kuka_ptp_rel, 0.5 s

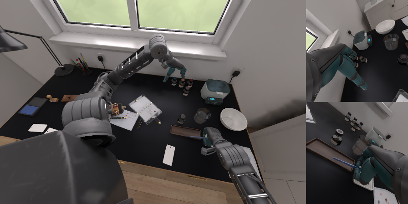R joints 81 17 -100 93 63 -42 28, 503 117 52, 2 3 -100, 51 86 3, 0, tips 17 35 106, 19 54 108, 7 45 63, -10 43 55. L joints -6 58 32 125 63 -91 15, 436 454 224, 0 0 -100, -100 0 0, 96, tips 15 12 123, 21 -106 124, 4 -106 125, -13 -107 122. Torso joints 252. Base. Camera 181 67 653, 16 52 -84, 95 -30 0

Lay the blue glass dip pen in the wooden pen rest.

R: PTP_REL {A1 -0.88, A2 -4.99, A3 0.08, A4 2.64, A5 -8.22, A6 -3.77, A7 11.56}
R: GRIP(0.4)
L: PTP_REL {A1 0.16, A2 0.16, A3 -0.01, A4 -0.02, A5 0.15, A6 -0.11, A7 0.09}
SET_torso({t1 -1.4})
